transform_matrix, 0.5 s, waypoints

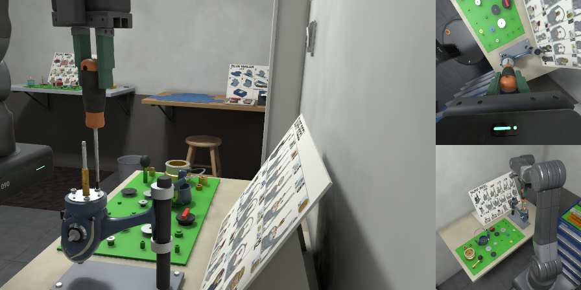R 488 -252 326, 2 3 -100, 93 -35 0, 31. Base. Camera 747 -768 373, -13 96 -25, 99 15 5
matrix: 0.354 0.935 0.016 0.488 0.935 -0.355 0.030 -0.252 0.034 0.004 -0.999 0.326; gripper: 0.031
base: 0.000 0.000 0.000

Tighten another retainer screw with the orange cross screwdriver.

matrix: 0.999 0.038 0.035 0.488 0.038 -0.999 -0.006 -0.256 0.034 0.007 -0.999 0.324; gripper: 0.001
